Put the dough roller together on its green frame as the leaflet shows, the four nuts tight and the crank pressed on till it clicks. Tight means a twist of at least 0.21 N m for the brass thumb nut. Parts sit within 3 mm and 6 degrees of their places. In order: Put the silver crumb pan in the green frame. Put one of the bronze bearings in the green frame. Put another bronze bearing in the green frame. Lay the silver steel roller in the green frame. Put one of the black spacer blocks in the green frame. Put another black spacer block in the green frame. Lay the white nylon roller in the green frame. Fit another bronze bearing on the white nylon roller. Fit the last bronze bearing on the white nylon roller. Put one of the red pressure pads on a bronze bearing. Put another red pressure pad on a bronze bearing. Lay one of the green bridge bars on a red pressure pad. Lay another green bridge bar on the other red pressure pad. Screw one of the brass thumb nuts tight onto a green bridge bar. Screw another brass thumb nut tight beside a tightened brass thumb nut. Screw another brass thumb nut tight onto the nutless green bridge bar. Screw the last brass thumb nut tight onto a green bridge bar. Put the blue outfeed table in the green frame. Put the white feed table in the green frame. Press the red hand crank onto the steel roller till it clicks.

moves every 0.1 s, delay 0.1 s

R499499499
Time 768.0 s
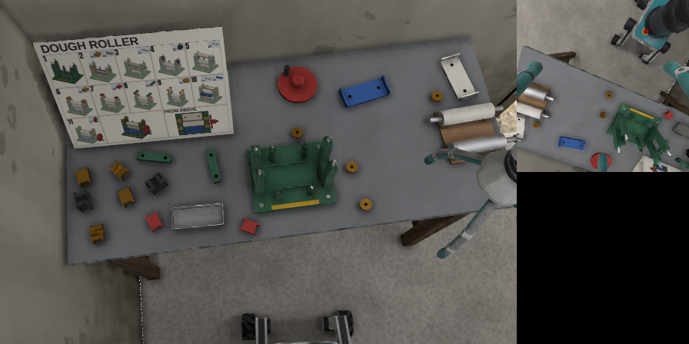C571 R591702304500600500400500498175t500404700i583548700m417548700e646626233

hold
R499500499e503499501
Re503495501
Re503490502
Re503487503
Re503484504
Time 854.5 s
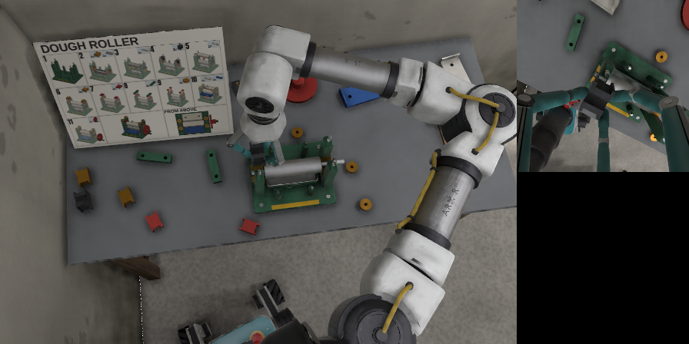C571 R504745343499600498599501513027t500472700i514508699m487509699e591678331

hold
hold
hold
hold
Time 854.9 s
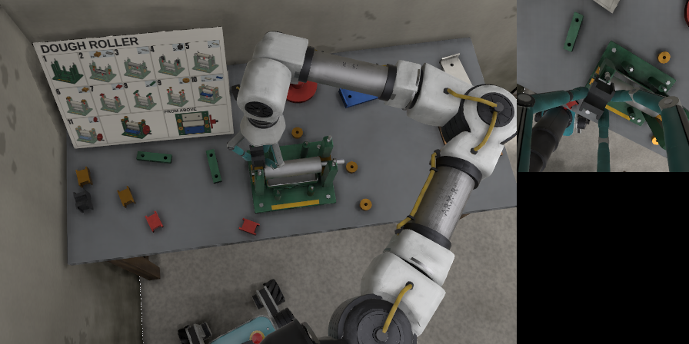C571 R504747343499600499599501512027t500472700i514508699m487509699e592678331

R500499498501501502500
R500500497501502503500
R501501496
R500503497
R500505498
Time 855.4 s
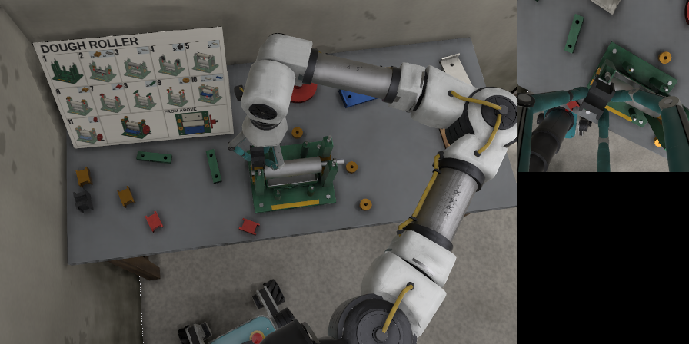C571 R504748343497600499599503511027t500472700i514508699m487509699e594679330

R500507498
R500507498
R499507498
R499505498501500500500
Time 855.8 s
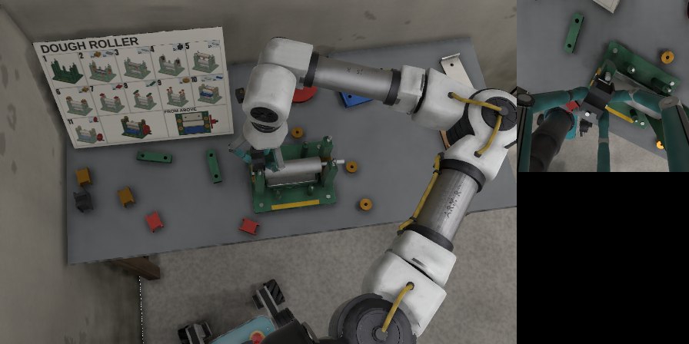C571 R504751343497600499599503511027t500472700i514508699m487509699e594680330

hold
hold
hold
R499512499
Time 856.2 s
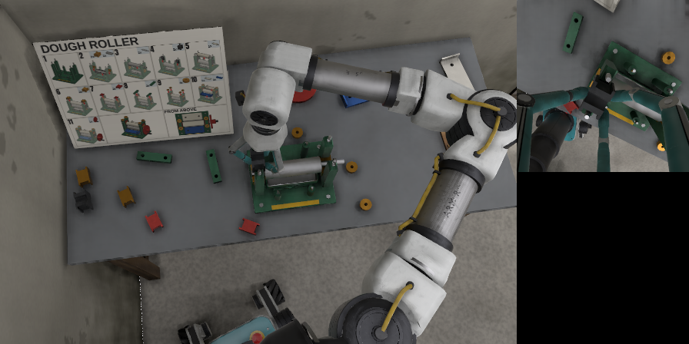C571 R504752343497600500599503511027t500472700i514508699m487509699e594680330

R498525499499499500500
R499536499
R499537500
R500530499
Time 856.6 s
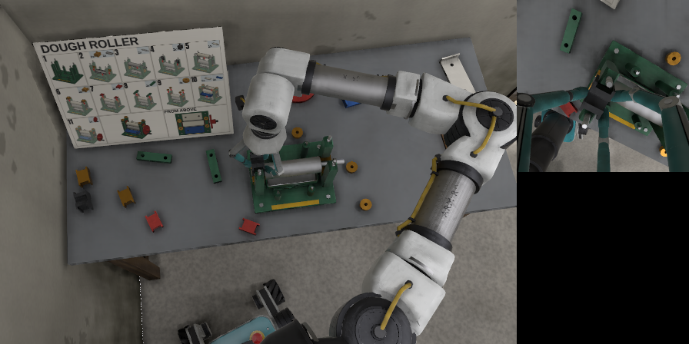C571 R504761343497600499599503512027t500472700i514508699m487509699e593684330

R499520498
R499510498
hold
hold
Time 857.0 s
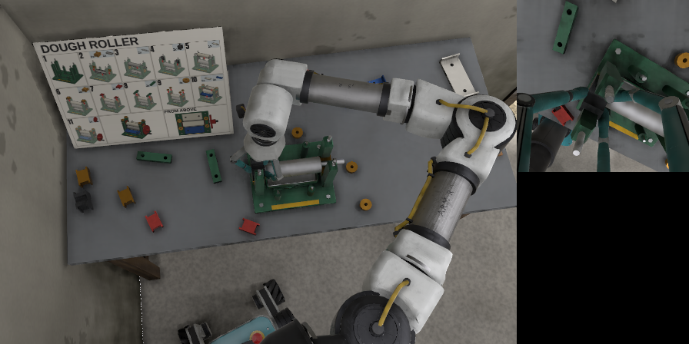C571 R504768343497600499599503512027t500472700i514508699m487509699e593686330

hold
Rt500485500i509505500m489507500
Ri512507500m489506499
Rt500484500i512507499m490506499
Rt500490500i508505500m492505500
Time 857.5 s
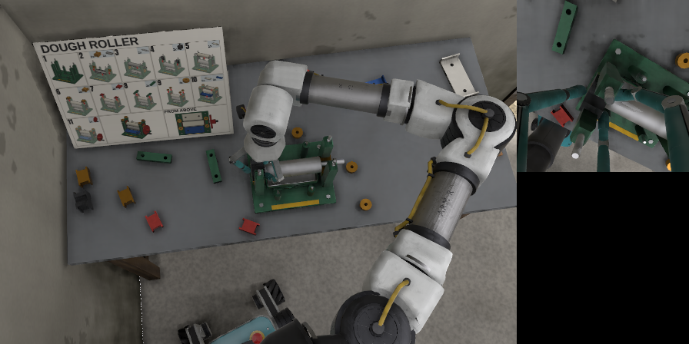C571 R504768343497600499599504512049t500459700i523513699m478514699e593686330

Rt500499500i500500501m498501501
Rt500504499i497498501m500499501
Rm503497501
hold
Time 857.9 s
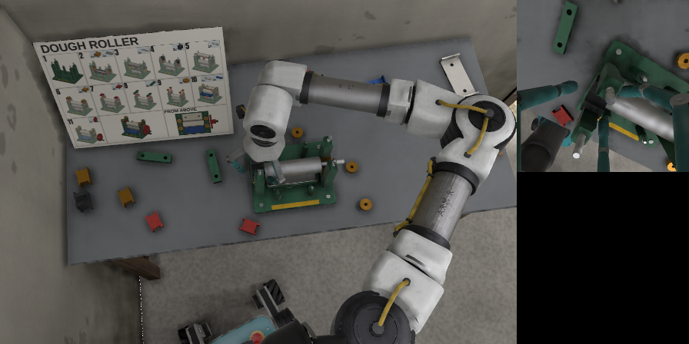C571 R504768343497600499599504512054t500458699i524514699m475515699e593686330

R500499499t500501500
hold
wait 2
R500485498
R500469498
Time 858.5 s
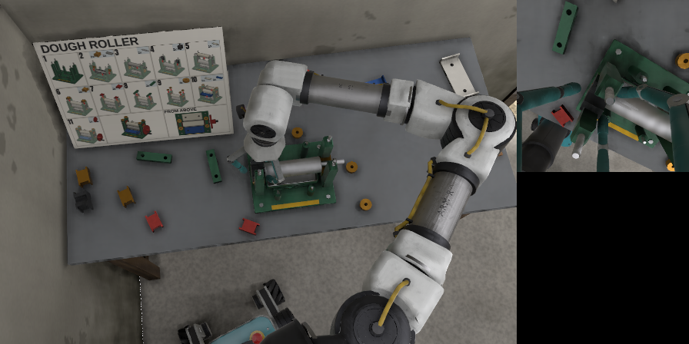C571 R504768343497600499599503512050t500459699i523514699m477513700e593685330

R499448498e505483498
R498435497e501478500
R496426497e499474501
R490426496
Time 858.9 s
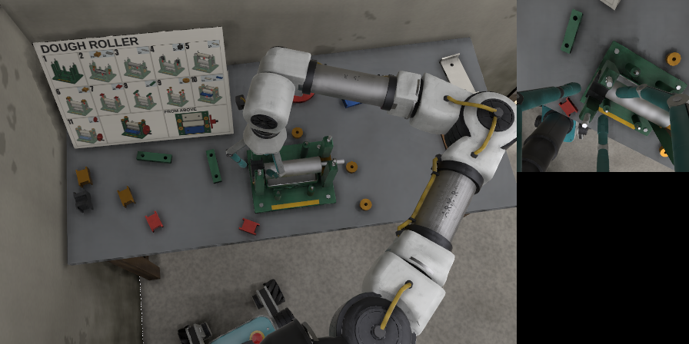C571 R504751343496600499599504512050t500459699i523514699m477513700e593679330

R471442495500499500500
R450464494499498501500
R433492492499497502500
R427512491499496503500
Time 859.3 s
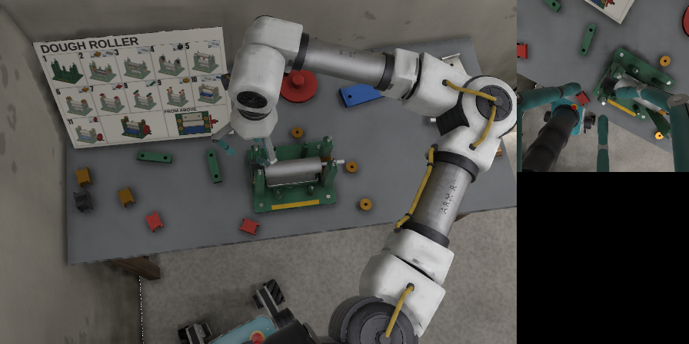C571 R493733342495600499599505513050t500459699i523514699m477513700e580673337

R426524489500496503500e442507521
R428527489500496503500
R428528489500496504500
R429528489500496504500
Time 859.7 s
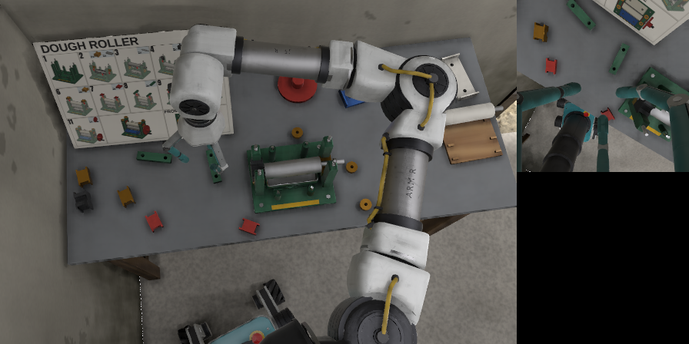C571 R468740339493600497598507518050t500459699i523513699m477513700e558676344

R431528490500496505500
R432527491500496505500
R432526491500496505500
R430525490500496504500
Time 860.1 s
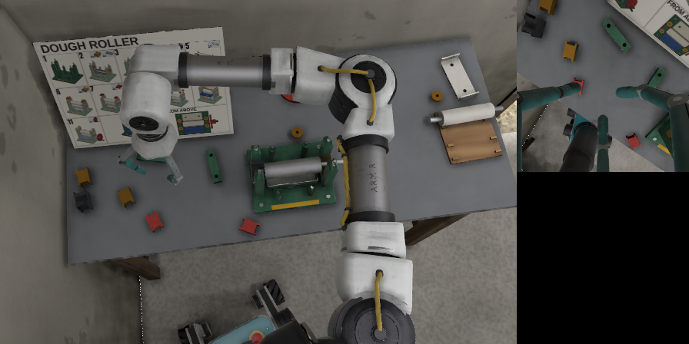C571 R443750336489599496597512522050t500459699i523513699m477513700e537682346

R428526489500496504500
R427527488500496504500
R427530489501496504500
R430532490501497504500
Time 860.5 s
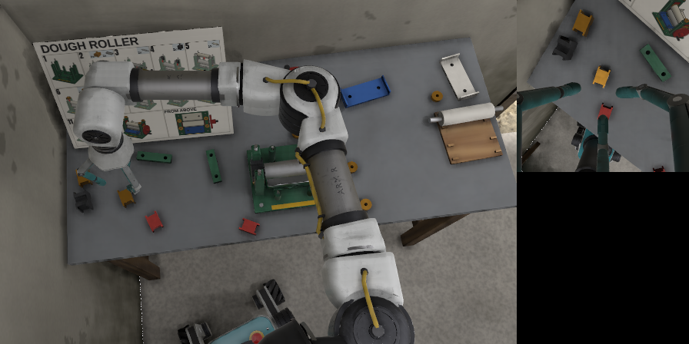C571 R418760332485599494595516527050t500459699i523513699m477513700e514688342

R439533491501497503500
R452533493501498503500
R470531495
R486526498
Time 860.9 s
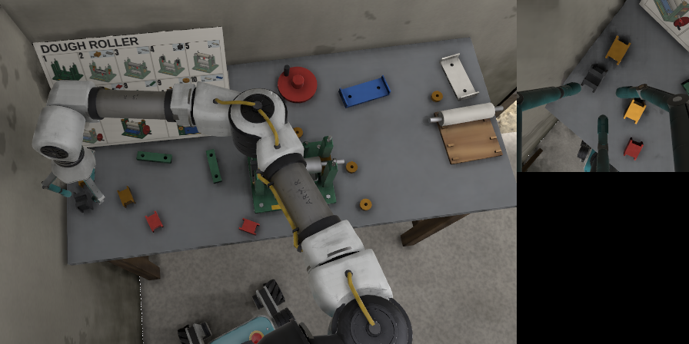C571 R398771330483598494594518530050t500459699i523513699m477513700e498694334

R496516499
hold
hold
R500500499
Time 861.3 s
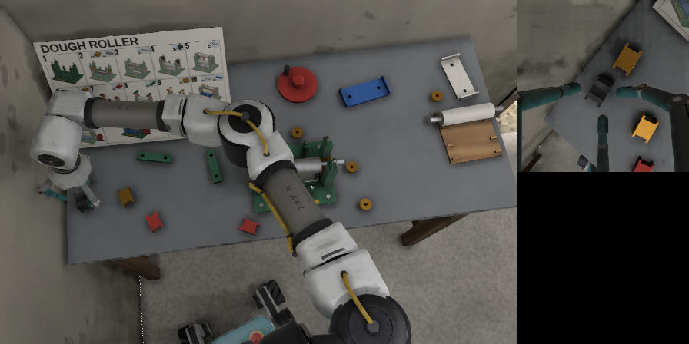C571 R396777330482598495593519530050t500459699i523513699m477513700e498696334

hold
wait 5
Ri494496500m506497500
hold
hold
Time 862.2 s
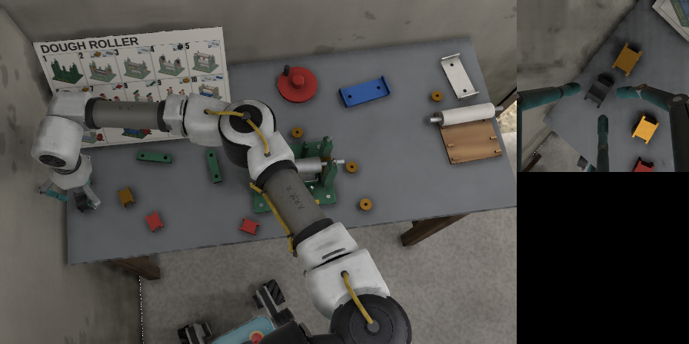C571 R396777330482598495593519530046t500459699i521512699m480512700e498697334

hold
hold
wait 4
R500509499
R501518499
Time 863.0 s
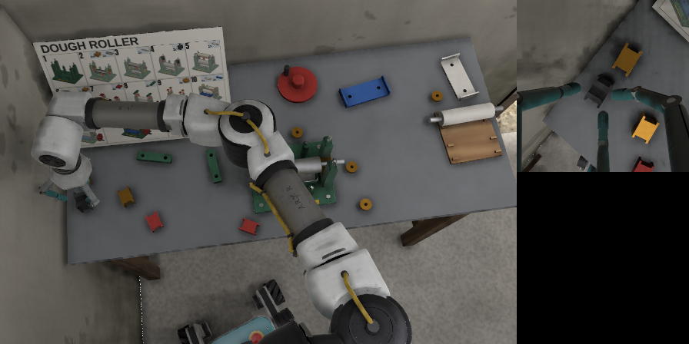C571 R396777330482598495593519530041t500459699i517510699m483510700e498697334

R501525499
R500524499
R500520499
R500514499
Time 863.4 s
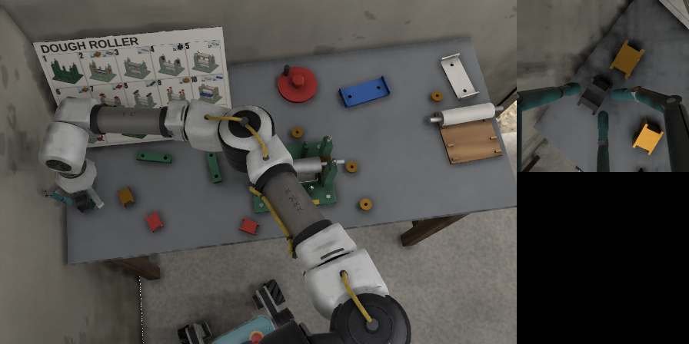C571 R396786330482598494593519530041t500459699i517510699m483510700e497701332

R500507500
R500503499
hold
hold
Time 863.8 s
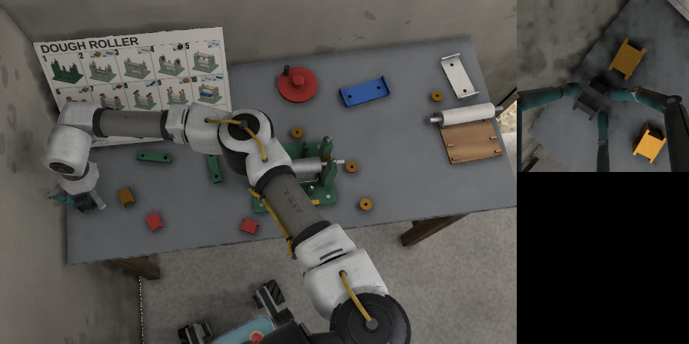C571 R396788330482598495593519530041t500459699i517510699m483510700e497702332

hold
Rt500514500i496498500m504497500
hold
Rt500513500m503498500
Rt500511500i497498501
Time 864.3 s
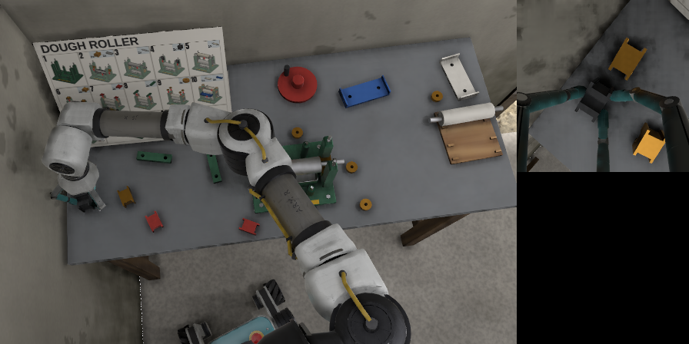C571 R396788330482598495593519530031t500470700i515509700m485509700e497702332

Rt500515499i496496500m503496499
Rt500516498i495494499m504494498
Rt500519496i494491498m505491497
Rt500520494i493488496m505487496
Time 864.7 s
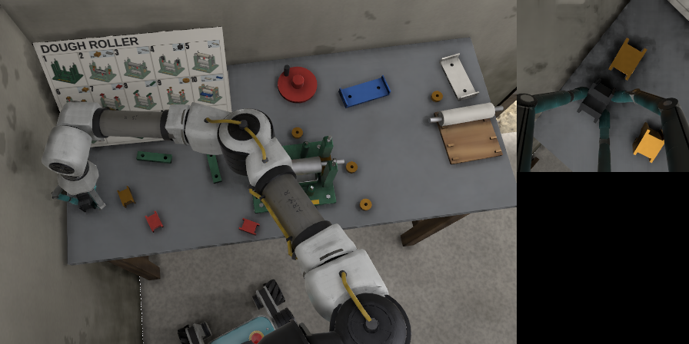C571 R396788330482598495593519530029t500473701i514511701m486511700e497702332

Ri493485495m506484495
hold
hold
hold
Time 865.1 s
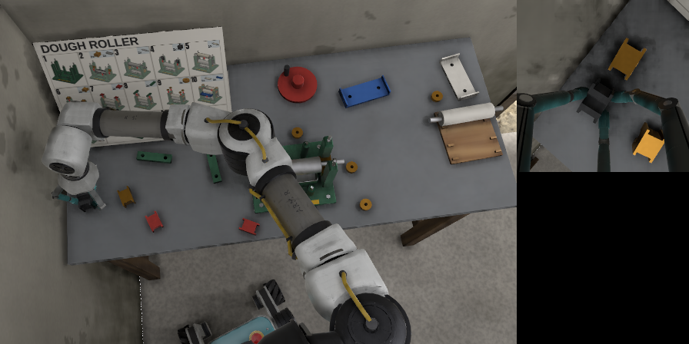C571 R396788330482598495593519530029t500473701i514510700m486510700e497702332

R501488499
R503474499
R510456499
R521445498500501500500
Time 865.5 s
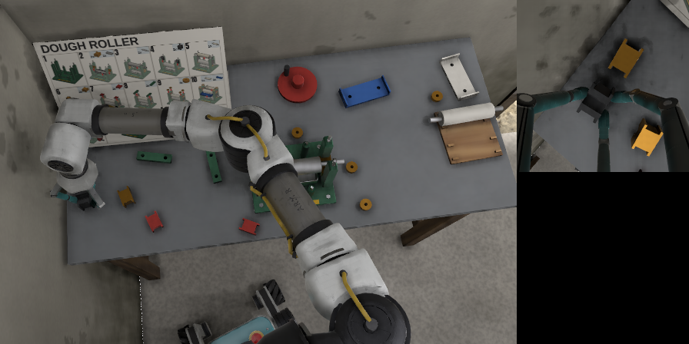C571 R397781330482598495593519530028t500473701i513510700m486510700e499699334

R539446500
R557452504500502500500e555473525
R571462508
R578469510499502499500
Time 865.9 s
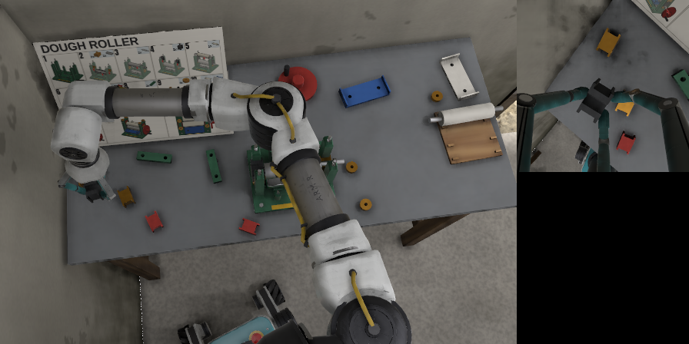C571 R414765332481598496594520528028t500473701i513510700m486510700e517689342

R581474510499502499500
R580476511499503499500
R579478509500503499500
R577478508500503498500
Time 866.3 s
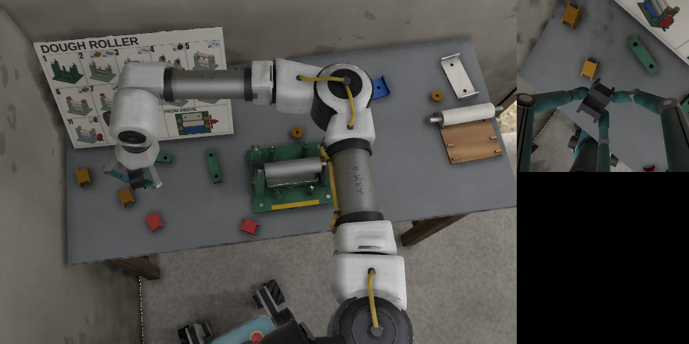C571 R442756336481598496595520525028t500473701i513510700m486510700e544685346

R576477508500503498500
R575476509
R577475509499503499500e576488479
R577474509500503499500
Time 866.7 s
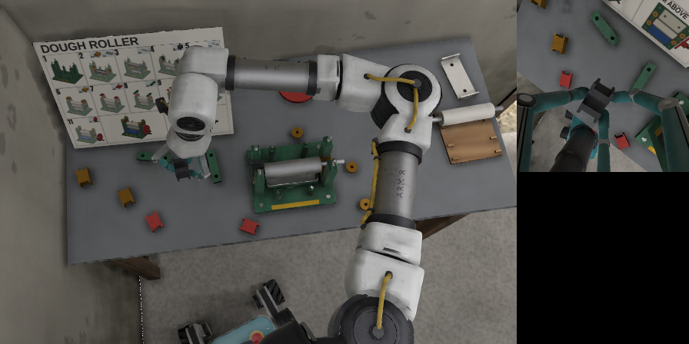C571 R468748339481598497596519522028t500473701i513510700m486510700e570682341

R578472508500503499500
R577472507500503499500
R576473508500503499500
R576474509500503498500
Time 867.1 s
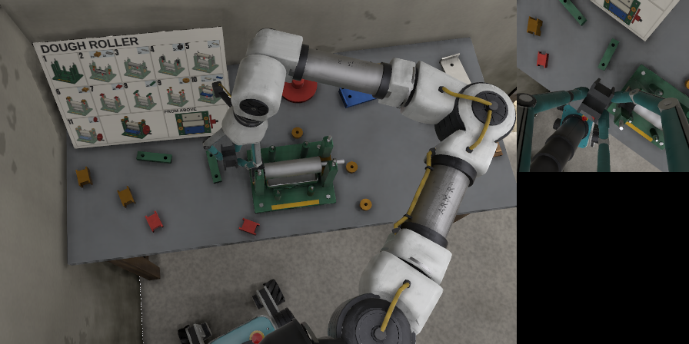C571 R495739343481598498596519519028t500473701i513510700m486510700e595679329

R576475511500503498500
R576475511
R577477512500502499500
R578481511500502499500
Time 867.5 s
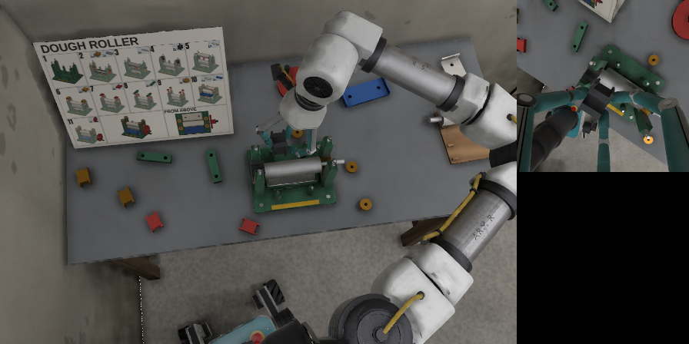C571 R522731347482598499597518516028t500473701i513510700m486510700e614678312

R573497509500502499500
R564515506500502499500
R543531503
R524537501
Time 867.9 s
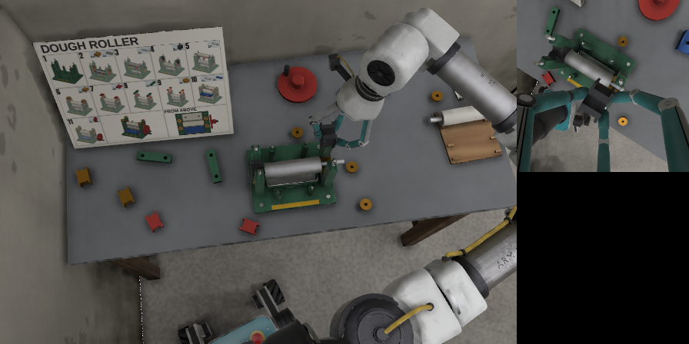C571 R545734350482598499597518514028t500473701i513510700m486510700e625678296

R509535499
R503530498e504503493
R500524497e503503495
R498520497e502503498
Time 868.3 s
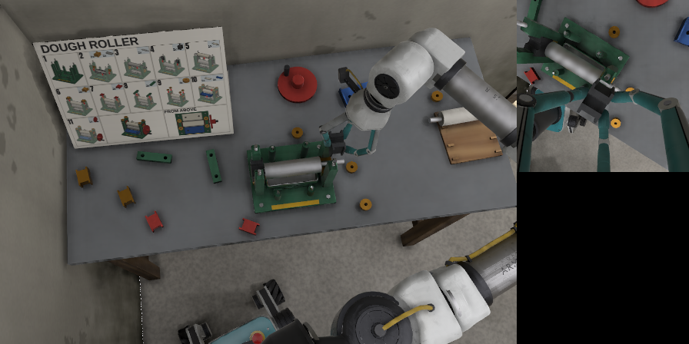C571 R547746350483599499598517514028t500473701i513510700m486510700e627679293

R497512498e501501498
R498505498e501501499
hold
hold
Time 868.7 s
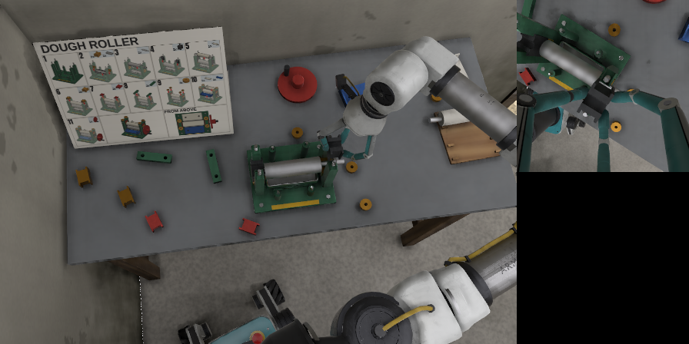C571 R547749350483599499598517514028t500473701i513510700m486510700e627679293

hold
R497499498502500499500
R496500497503499498500
R496501497503499498500
R497502498
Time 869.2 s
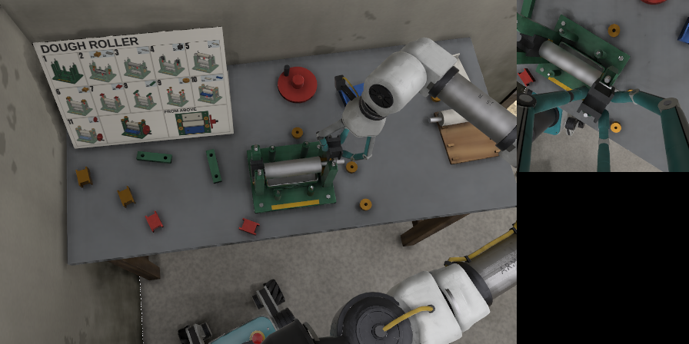C571 R546749349484599501598516514028t500473701i513510700m486510700e627679293

R499504498
R499506498
R500507499
R500507499
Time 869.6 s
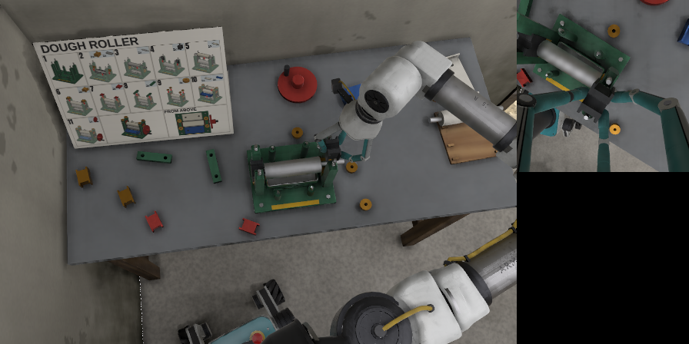C571 R546751349485599502598515515028t500473701i513510700m486510700e627679293

R500505499
hold
hold
hold
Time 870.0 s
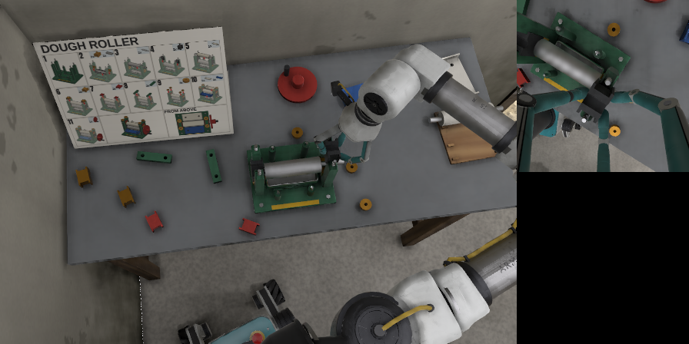C571 R546753349485599502598515515028t500473701i513510700m486510700e627680293

R500512499500500499500
R500524498501499498500
R500535498
R500535498
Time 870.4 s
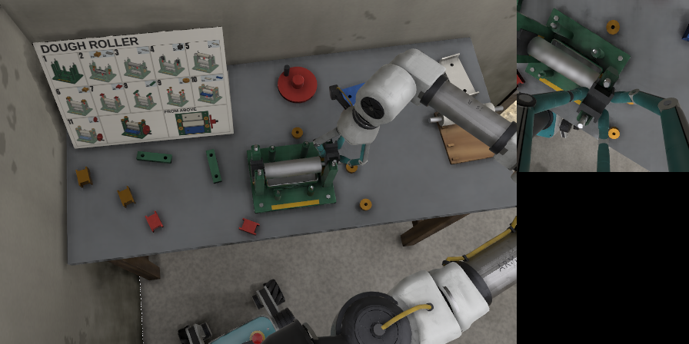C571 R546760349486599502598513516028t500473701i513510700m486509699e626680294

R501529498
R501521498
R501511498
R500505498
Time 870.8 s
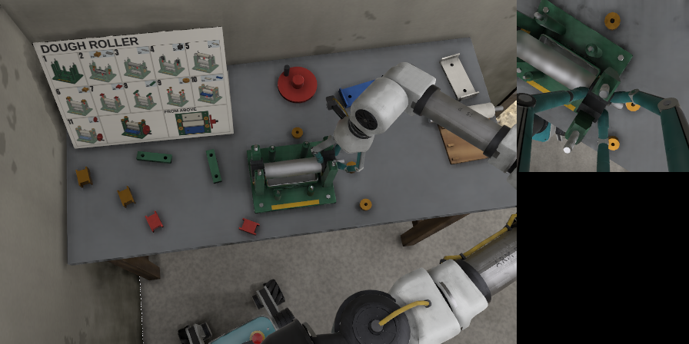C571 R546769349486599502598513516028t500472701i513509700m486509699e626680295

hold
hold
hold
Rt500485500i505503500m495503500
Ri508505500m492505500
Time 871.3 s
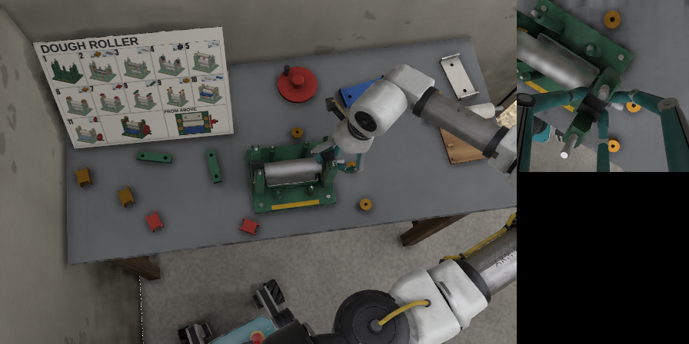C571 R546769349486599502598513516028t500472701i513510700m486509699e626680295

Rt500485499i512507500m488507500
Rt500491499i505503500m495503500
Rt500501499i499499500m501499500
Rt500505500i496496500m505497500
